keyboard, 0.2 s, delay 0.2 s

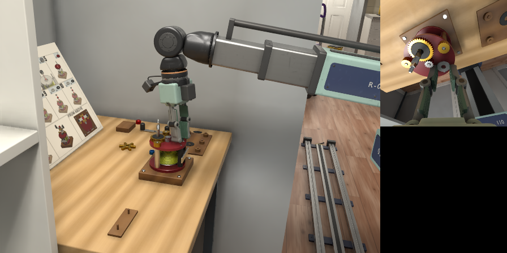R -7 364 875, 13 99 -10, 59 0 81, 23. Base. Camera 466, 2 36 93, 100 -4 0

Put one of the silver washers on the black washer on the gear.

> r3 w1 x2
